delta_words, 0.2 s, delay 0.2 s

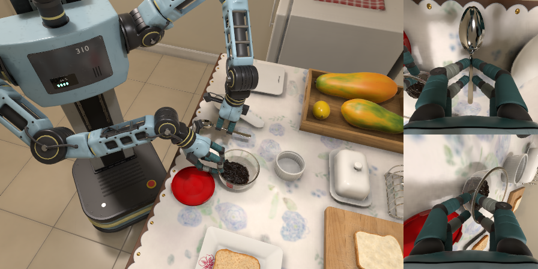R 55 751 471, 65 75 -12, 74 -66 -13, 0, tips 19 -7 130, 19 9 131, -19 9 131, -19 -7 130. L 79 737 608, -15 99 4, 26 0 97, 1, tips 18 9 131, 19 -8 131, -19 -10 131, -19 10 131. Camera 1543, 1 79 62, 100 -1 0

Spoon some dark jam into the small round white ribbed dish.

R right 0 tipaway 0t500513493i500476486m500476486r500520489 L right 27 up 24 near 5 tipaway 0 close 1t500493497i500511494m500512494r500487494
